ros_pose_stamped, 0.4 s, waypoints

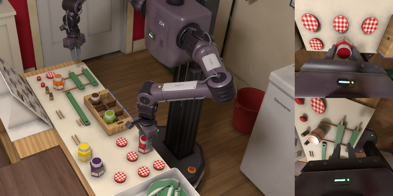R 395 -328 137, 0 18 -98, -94 -34 -6, 22. L 356 292 65, -1 0 -100, -5 -100 0, 50. Base. Camera 1030 1237 1280, -44 -63 -64, -85 53 7
right_pose: {position: {x: 0.3949, y: -0.3279, z: 0.1368}, orientation: {x: -0.817, y: 0.570, z: 0.051, w: 0.075}}
right_gripper: {position: 0.0218}
left_pose: {position: {x: 0.3561, y: 0.2917, z: 0.0653}, orientation: {x: 1.000, y: -0.024, z: -0.003, w: 0.001}}
left_gripper: {position: 0.0505}
base: {forward: 0.0000, left: 0.0000, turn_left: 0.000}

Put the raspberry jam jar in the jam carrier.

right_pose: {position: {x: 0.3951, y: -0.3280, z: 0.1367}, orientation: {x: -0.817, y: 0.570, z: 0.051, w: 0.075}}
left_pose: {position: {x: 0.3560, y: 0.2895, z: 0.0757}, orientation: {x: 1.000, y: -0.024, z: -0.003, w: 0.001}}
left_gripper: {position: 0.0405}
base: {forward: 0.0001, left: 0.0000, turn_left: 0.000}
